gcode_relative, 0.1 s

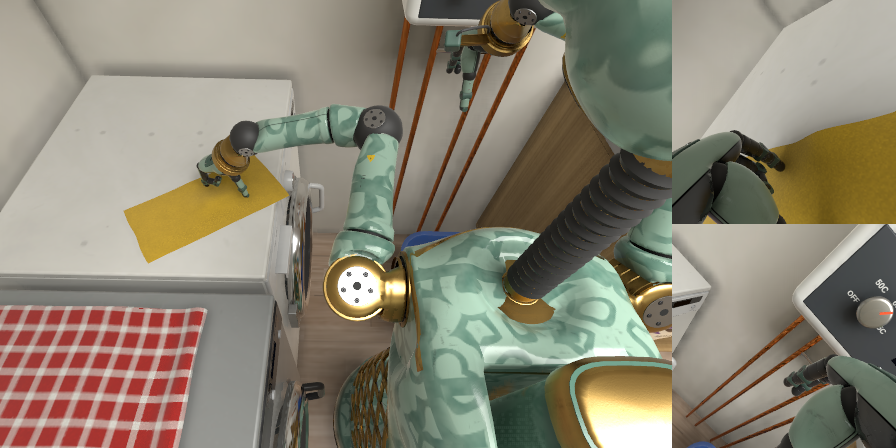R 395 17 1092, 0 0 -100, 100 0 0, 81, tips 13 -10 103, 18 89 104, 3 90 105. L 359 448 862, 0 1 -100, -29 -96 -1, 57, tips 13 11 103, 13 -80 106, 5 -37 62. Camera -115 217 1439, 56 -1 -83, 1 -100 2

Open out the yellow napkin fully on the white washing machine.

T1 G91 G1 X-0.1 Y-0.4 Z0.0
T2 G91 G1 X-1.4 Y1.2 Z2.1 A-2.3 B1.1 C-3.0 S55.7
T2 M100 (index) -0.9 0.6 0.4
